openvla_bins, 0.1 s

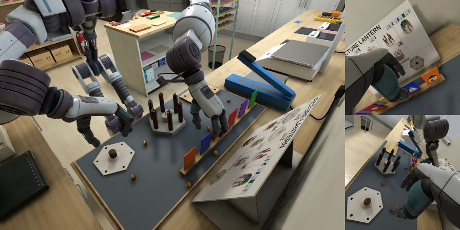R -187 59 553, 7 75 66, 82 -42 39, 62, tips 21 17 153, 30 99 155, 5 99 155. L 115 50 636, 7 74 67, -71 -44 56, 43, tips 21 -26 153, 30 -89 154, 5 -90 154. Base. Camera 610, -7 -75 -66

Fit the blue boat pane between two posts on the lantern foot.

128 128 128 128 128 128 133 128 128 128 128 128 128 128 128 128 128 128 128 128 128 128 91 128 128 128 128 128 128 128 128 128 128 128 128
